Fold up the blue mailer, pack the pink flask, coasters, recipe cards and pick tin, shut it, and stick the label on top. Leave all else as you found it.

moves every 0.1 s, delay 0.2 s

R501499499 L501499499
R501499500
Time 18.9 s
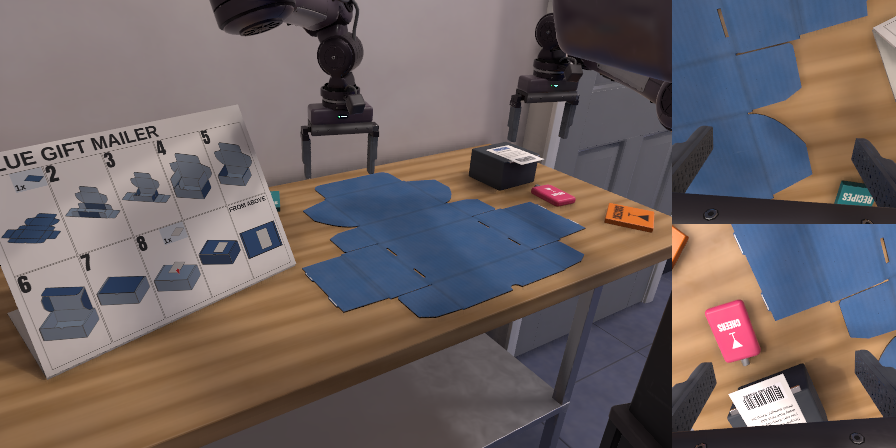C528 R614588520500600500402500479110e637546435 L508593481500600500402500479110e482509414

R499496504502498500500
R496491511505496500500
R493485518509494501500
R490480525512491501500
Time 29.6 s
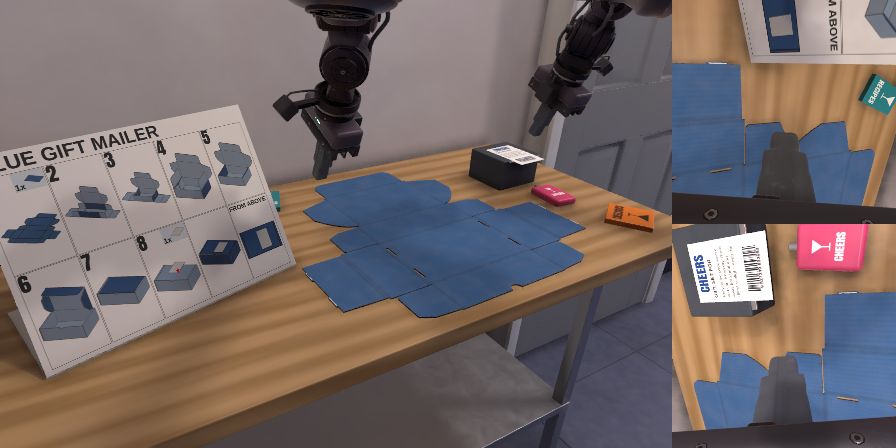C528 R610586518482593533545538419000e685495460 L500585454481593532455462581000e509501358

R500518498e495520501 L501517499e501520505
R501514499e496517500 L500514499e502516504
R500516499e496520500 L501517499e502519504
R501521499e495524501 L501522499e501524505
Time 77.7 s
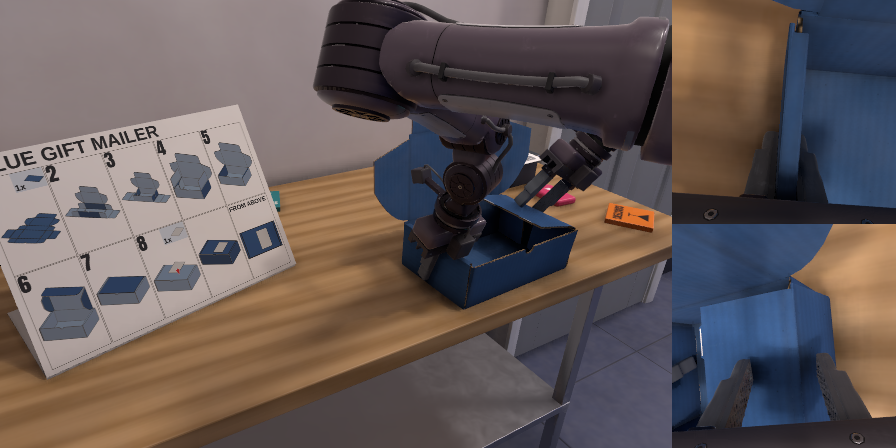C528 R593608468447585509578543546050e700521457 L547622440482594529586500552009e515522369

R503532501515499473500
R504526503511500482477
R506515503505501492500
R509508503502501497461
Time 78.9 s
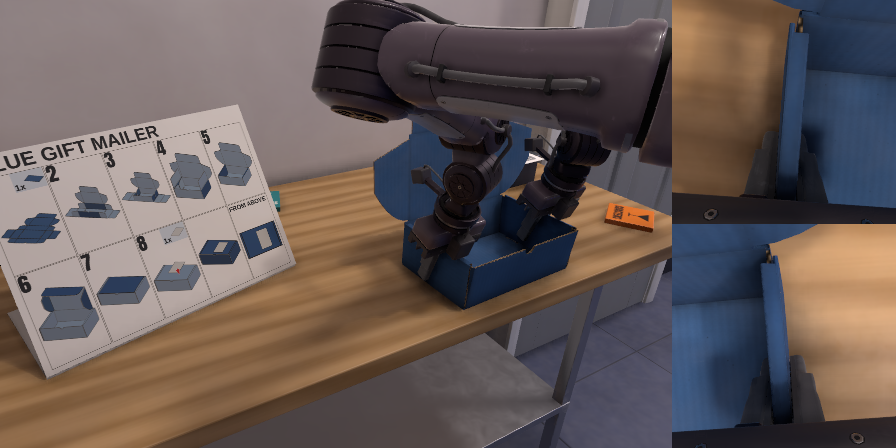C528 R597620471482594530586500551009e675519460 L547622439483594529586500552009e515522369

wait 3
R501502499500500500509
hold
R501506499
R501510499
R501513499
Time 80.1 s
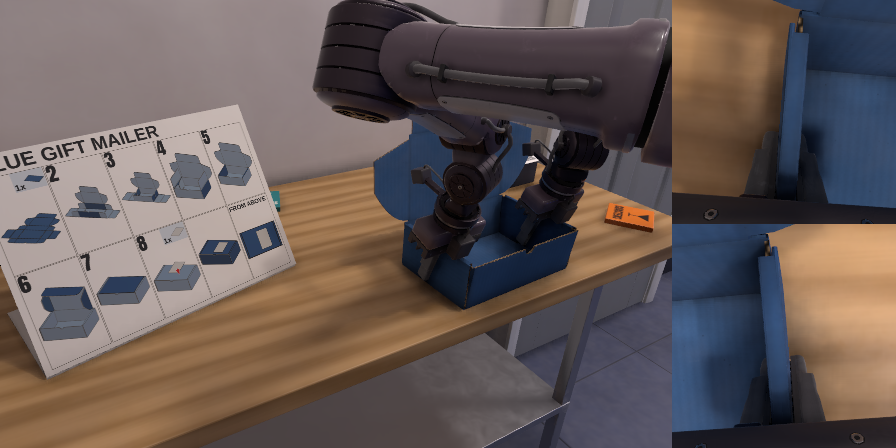C528 R597623470483595527586500551010e674521460 L547622439483594529586500552009e515522369

R500505501502500501490
R500501501502500501520 L500501500502500501521
hold
R500501501
hold
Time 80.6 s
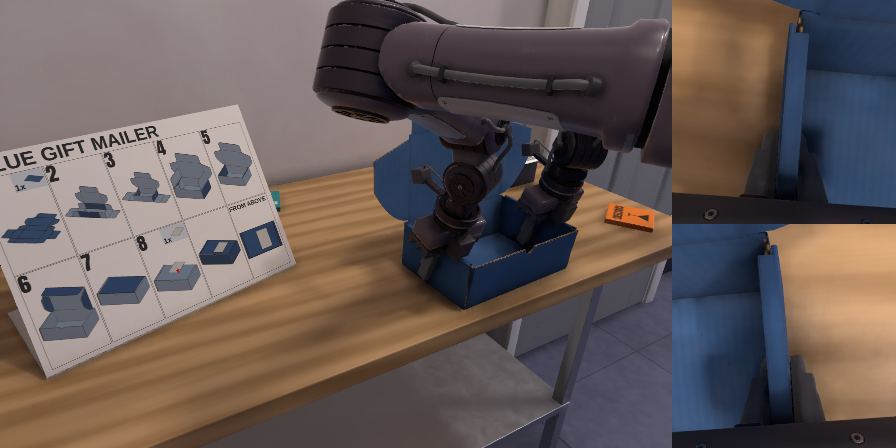C528 R597623470483595527586500551009e674521460 L547622439483594529586500552009e515522369

L499502500
Le501499502
R501499499502500501500 L499500498
R503483496 L502484494
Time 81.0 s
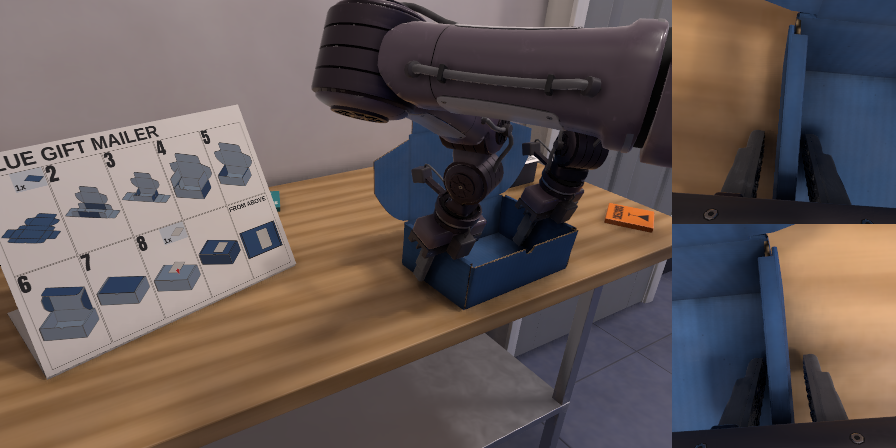C528 R597622470483594528586500551030e674521460 L547622440483594530586500552030e515521369

R505465492 L506466489
R506454489e513475498 L509456487
R508455488 L509458487
R506463491 L507465490e500481496
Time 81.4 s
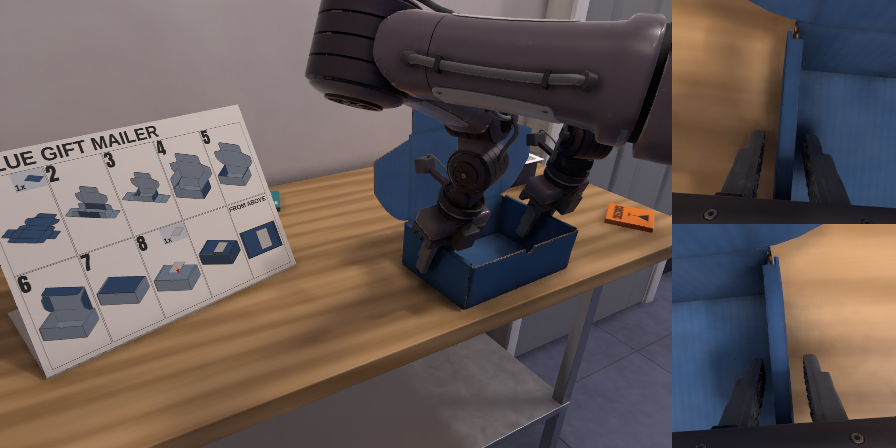C528 R599613469482594529586500551030e678514460 L548613437482594530586500552030e514515366

R504474494 L504475493
R502487497 L502487497
hold
hold
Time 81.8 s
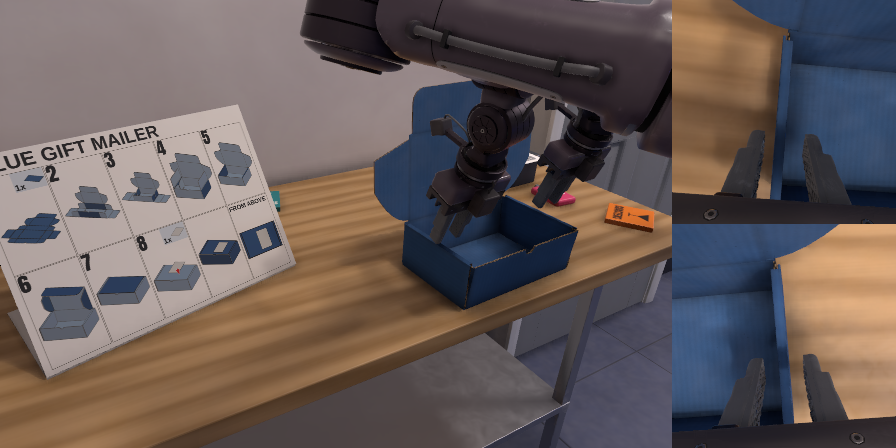C528 R601598465482594530586500551030e681508459 L551599433482593531586500552030e513509364

hold
hold
hold
L501499499
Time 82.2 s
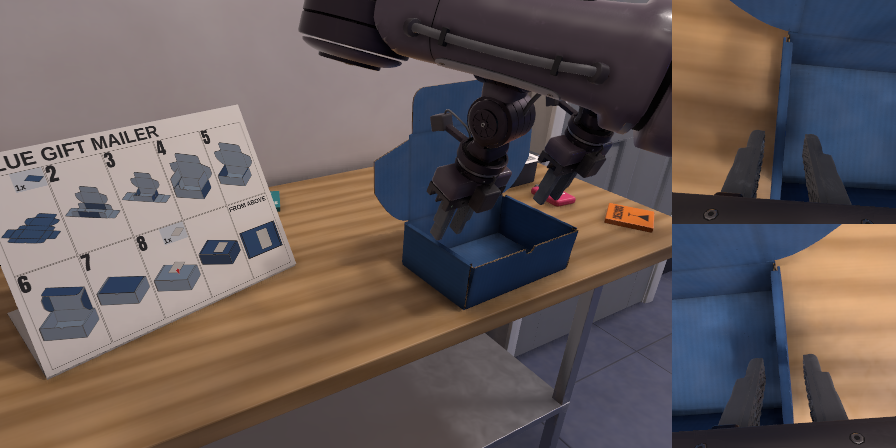C528 R601598465482594529586500551030e681508459 L551599433482594530586500552030e513509364

R500499499 L501499500
hold
hold
hold
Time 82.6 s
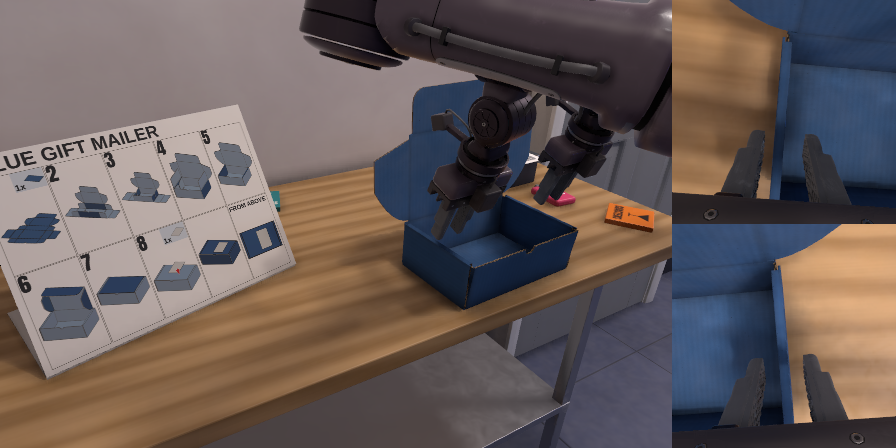C528 R601598465482594529586500551030e681508459 L551599434482594530586500552030e513509364

R509499513499501500511 L496499492499489499505e502497503
R519500530497503499531 L491498484497476497513e505486504
R527502547496504498500 L486498477496464494500e506481502
R531504556497503498540 L483498473496455493519e504480498
R529507556499501499528 L482497472496454493500e502484495
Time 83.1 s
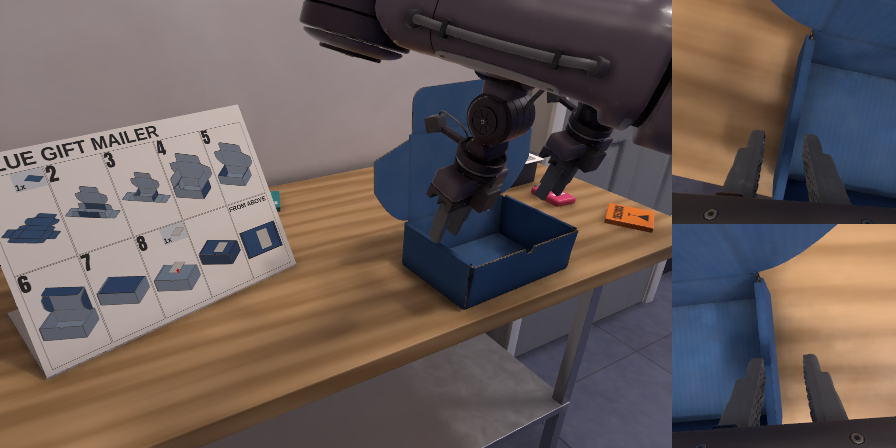C528 R604598471483595528587501550034e686508459 L549599430479595525575499566031e514506365

R527511551500500500524 L483497474497456493506e499488491
R525513552500501500500 L484498474498458493500e495494486
R524514554499502499500 L485498474500458493504e493496481
R523516555497503498500 L485499474501457493500e489501475
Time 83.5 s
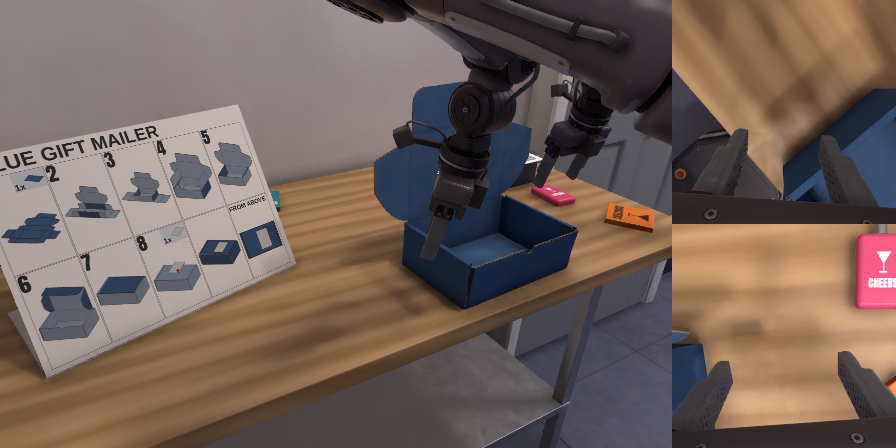C528 R618602499486596525588501547087e694511458 L540597418481598504509498600056e514498359

R521515554495505498500 L485499474502456492500e486508468
R516513544495505498500 L485499475503457493500e486513465
R511509531497504498504 L485499477504459494500e488513463
R505503515 L488499480504466495500
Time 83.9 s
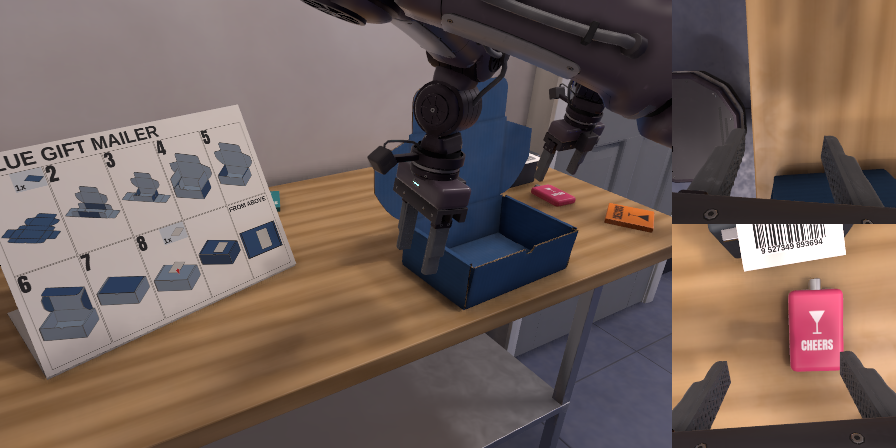C528 R628610524490598519591501542087e683516460 L534597407492600497446499584060e508501345

R502500503500501499500 L492499485502476497500
L497499492501487498500
R501500499500500500504
hold
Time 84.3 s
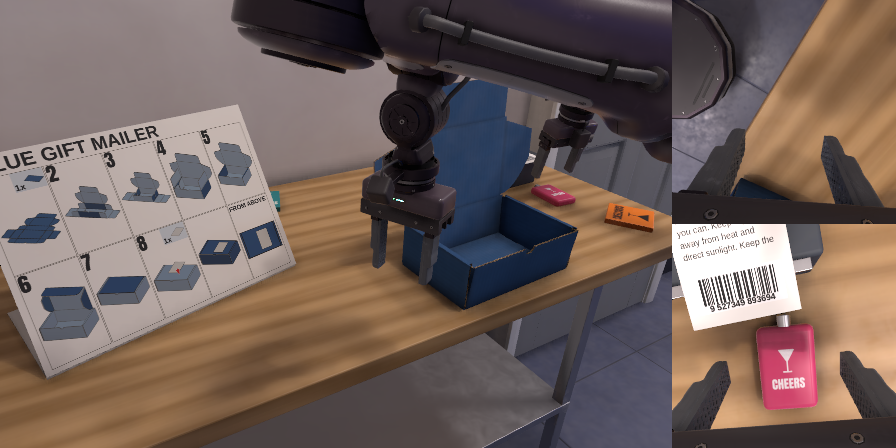C528 R630611530492598517592500540091e677518460 L529597400500600500414500552060e506505333

hold
hold
hold
R501498498500500500503
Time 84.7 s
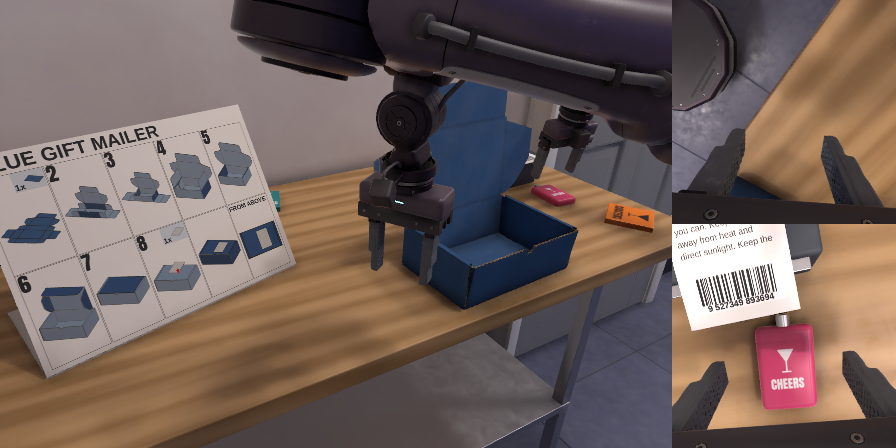C528 R630612530492598517592500540091e677518460 L529597400500600500414500550060e506505333

hold
hold
hold
R502507497501500500496
